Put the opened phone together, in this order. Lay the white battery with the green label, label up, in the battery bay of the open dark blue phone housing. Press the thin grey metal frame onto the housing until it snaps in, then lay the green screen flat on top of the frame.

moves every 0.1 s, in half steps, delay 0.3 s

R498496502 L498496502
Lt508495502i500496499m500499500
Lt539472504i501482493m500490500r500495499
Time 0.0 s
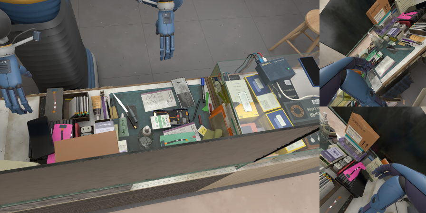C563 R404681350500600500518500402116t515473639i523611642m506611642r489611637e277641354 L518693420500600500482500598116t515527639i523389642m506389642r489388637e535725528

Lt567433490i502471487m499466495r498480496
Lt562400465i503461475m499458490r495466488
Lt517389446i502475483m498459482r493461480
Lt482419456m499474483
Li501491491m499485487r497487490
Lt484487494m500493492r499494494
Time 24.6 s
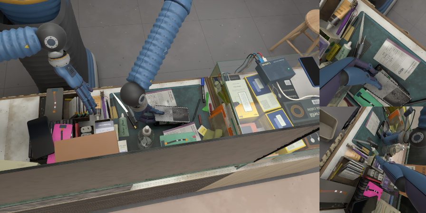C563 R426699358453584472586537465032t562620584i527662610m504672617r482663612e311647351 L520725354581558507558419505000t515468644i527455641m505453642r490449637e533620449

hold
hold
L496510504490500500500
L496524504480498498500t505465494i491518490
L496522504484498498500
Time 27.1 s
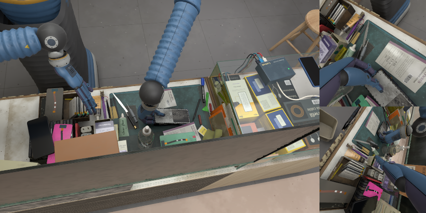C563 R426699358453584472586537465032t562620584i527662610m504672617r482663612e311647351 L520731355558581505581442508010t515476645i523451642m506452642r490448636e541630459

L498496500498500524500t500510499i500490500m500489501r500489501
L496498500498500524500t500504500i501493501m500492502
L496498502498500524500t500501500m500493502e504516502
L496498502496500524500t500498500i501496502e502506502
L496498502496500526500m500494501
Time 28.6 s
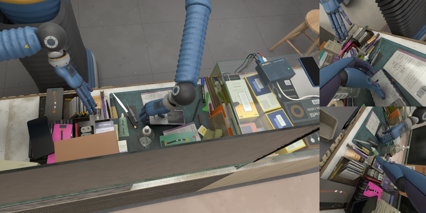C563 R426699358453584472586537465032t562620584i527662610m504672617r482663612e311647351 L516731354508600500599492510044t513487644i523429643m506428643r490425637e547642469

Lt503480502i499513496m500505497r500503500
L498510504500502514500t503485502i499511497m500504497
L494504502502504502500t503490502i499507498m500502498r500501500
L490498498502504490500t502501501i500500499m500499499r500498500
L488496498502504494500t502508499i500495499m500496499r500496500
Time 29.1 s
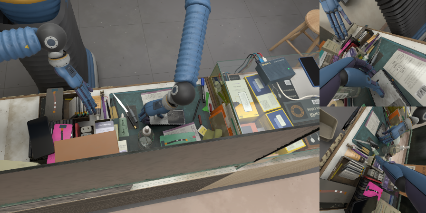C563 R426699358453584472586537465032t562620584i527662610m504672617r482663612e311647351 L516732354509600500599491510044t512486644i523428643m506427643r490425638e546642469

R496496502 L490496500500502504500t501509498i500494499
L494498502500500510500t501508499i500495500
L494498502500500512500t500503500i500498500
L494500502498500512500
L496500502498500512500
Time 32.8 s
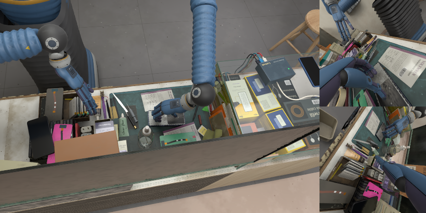C563 R427699357453584472586537465032t562620584i527662610m504672617r482663612e311648351 L530727355501600500600499506054t515492644i523424642m506423642r489421638e547642469

hold
hold
hold
Lt506498500i500495500m500499500
Lt537480499i501479501m500488503r500494501
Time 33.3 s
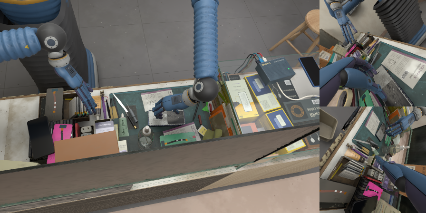C563 R426699358453584472586537465032t562620584i527662610m504672617r482663612e311647351 L531722355501600500600499506057t515495644i523423642m506422642r489421638e547639471

Lt562447483i503443489m500458505r499476502
Lt557421461i503429473m499428491r496449497
L498496502t518413446i502449474m498426474r493431479
Lt493439457m498451472r494444473
Lt483469479i501490490m499481485
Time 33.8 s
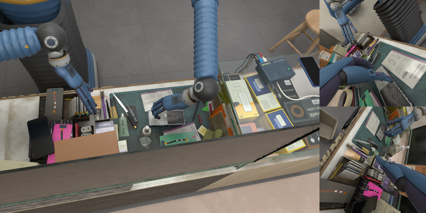C563 R426699358453584472586537465032t562620584i527662610m504672617r482663612e311647351 L531722355501600500600499506058t568460636i525381639m506393648r489405640e547639471

Lt487489494m500494494r499490490
Lt489494498m500497497
R518498506 L506494502500498496500t493496498i500499499
R552500515498500500500 L524488506502496490500t496498499m500499499
R580502521496498500500e590498513 L536484508504494488500
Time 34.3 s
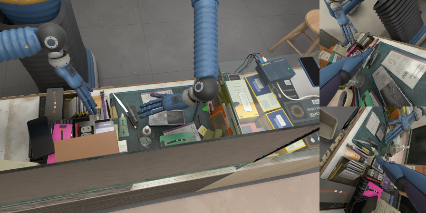C563 R426699358453584472586537465032t562620584i527662610m504672617r482663612e311647351 L531722355501600500600499506033t568383585i527340611m504329619r482338613e547639471

R588504519496498498500 L542484508504492486500
R586506515496498498500 L538484504504492486500
R584512511496498498500 L536488502504492484500
R584514505494498498500 L536488498506492484500
R584518501494498500500e592510529 L536488496506492482500
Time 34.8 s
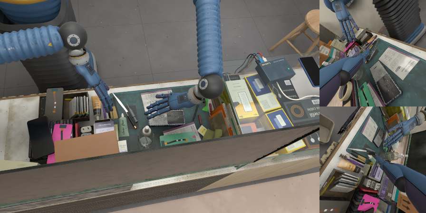C563 R444700361453583470586536465032t562620584i527662610m504672617r482663612e326646354 L540720357510599503599490510031t562380584i527339611m504328617r482337612e547637472

R584522497494496500500e588510531 L534490494506492482500
R582524491494496498500e582518531 L532492494504490482500
R578528483494496498500e574524531 L530494492504490480500
R574532475494498498500e574528533 L524494488506490478500
R570536465494498498500e572530535 L518496486506490478500
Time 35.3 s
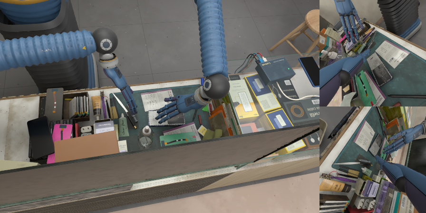C563 R467706361453581466587535465032t562620584i527662610m504672617r482663612e348649360 L551718355524597509595474517031t562380584i527339611m504328617r482337612e545634469

R564540457492496498500e562556531 L512498486506490478500
R556540451492496498500e554570529 L506498488506490478500
R545548444494496498500 L496500490508488478500
R535544436492496498500 L486496492506488478500
R525542432492496498500 L476496496506490478500
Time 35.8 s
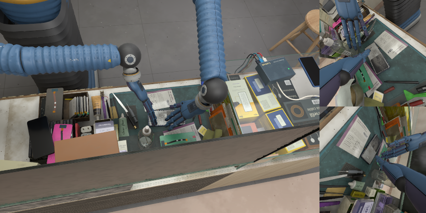C563 R487716352454580460588533465032t562620584i527662610m504672617r482663612e366656368 L557718352541589517586455524031t562380584i527339611m504328617r482337612e542628463

R515532444e530544522 L478496500504492482500
R506514472496498498500e518534514
hold
hold
L498494502500500500500
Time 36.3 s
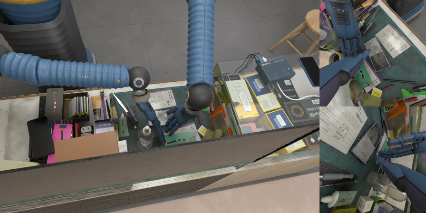C563 R496727336455578456588531465032t562620584i527662610m504672617r482663612e375667373 L555718351555579526574439529031t562380584i527339611m504328617r482337612e537622457

hold
L496496502
R496498500
L498496502
hold
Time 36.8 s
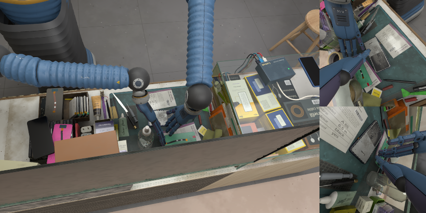C563 R495727336456578455589530465032t562620584i527662610m504672617r482663612e374668373 L555718351555579526574439529031t562380584i527339611m504328617r482337612e537622457

hold
R498504504 L496506502502500500500
R500514504 L496516502
R500514502502500502500 L498516502
R498508502 L498506502500500498500
L496498506
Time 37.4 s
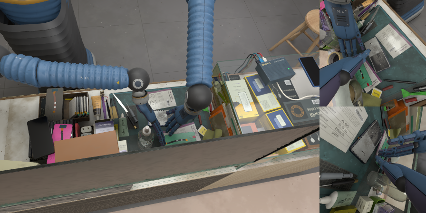C563 R495728336456578455589530465032t562620584i527662610m504672617r482663612e374669373 L555719351555579526574439529031t562380584i527339611m504328617r482337612e537622456

L496498512
L496498514
L496498514m501501501
L496498512
L496498512m502501502
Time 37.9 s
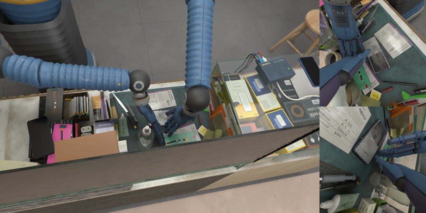C563 R495731336455578456588531465032t562620584i527662610m504672617r482663612e375671374 L555721352555579526574439529031t562380584i527339611m503327617r482337612e537623456

Ri500499501 L496496510m503502502
Ri501501498 Lm504502502
Ri501500500
Lm503502502
hold
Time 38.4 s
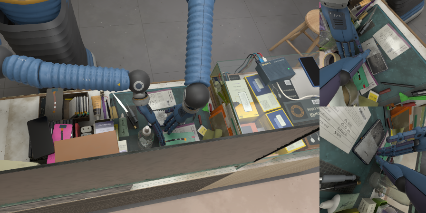C563 R495731336455578456588531465032t562620584i527662611m504672617r482663612e375671373 L554721354554580526574440529032t562380584i527339611m502327617r482337612e538623459

R498500502i500501498 L498496502504502498500m503502503
R498504500498500500500 L500496500506502498500
R498504498
R500502494498500502500 L498498500m503502502
R500500490498500502500i502501496
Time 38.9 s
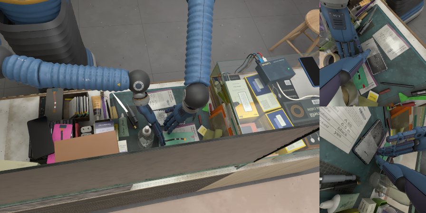C563 R496731336455578456589531465032t562620584i527661611m504672617r482663612e375671373 L554721354555579527574439529031t562380584i527339611m504328617r482337612e538623459

R502500490496500502500i502502495e520520516 L498498502m503502503
R502500490i503503494e522526518 Lm503502503
R502500494498502502500i502503495e524528520
R500498496i502504493 Lm503504504
R498498500i501502496 Lm502504504
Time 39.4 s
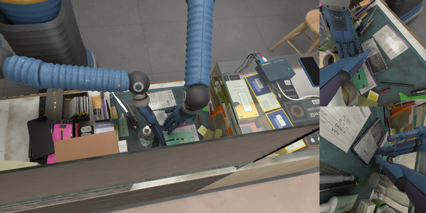C563 R496732334457577453589529465032t562620584i527661610m504672617r482663612e375672374 L554721354555579528574439528031t562380584i527339611m504327617r482337612e538623457

Ri500499500r499500500 Lm502503503
Ri499498504 Lm501501500
Ri499497505 Lm501501501
Ri499497505 Lm501501501
Ri500497505 L496498504504500496500
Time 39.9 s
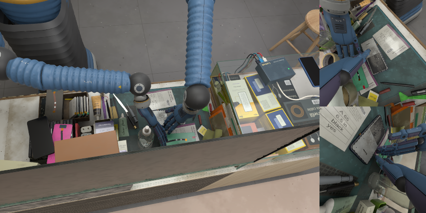C563 R497732333456577453589529465034t562620584i529665602m504672617r482663612e376675375 L554721354554579528574439528031t562380584i527339611m505328619r482337612e538623458

Ri500497505r499500500 L496498506
Ri501497505 L496498508504502498500
Ri501497505 L496498508506502498500
Ri501496505 L496498506
Ri501494507
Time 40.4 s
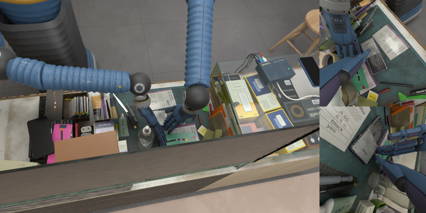C563 R497732333456577453589529465033t562620584i527664607m504672617r482663612e376675375 L554721354555579529574439528031t562380584i527339611m504328617r482337612e538622457

R496498500i501494507
Lm504502502
Ri501495506 Lm505502502
R494492508502504502500
R490482522504510502500
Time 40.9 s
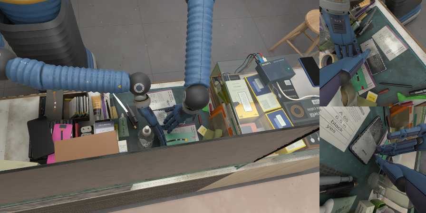C563 R497732333457577453589528465032t562620584i526662610m504672617r482663612e376675374 L554721355554578530574438527031t562380584i527339611m503328617r482337612e538622457

R484480544506510500500i502497504r501500500
R477488564i501501499
R477500556i500503496
R486510530i499503496e508510504
R498510506e516506510 Lm501502502
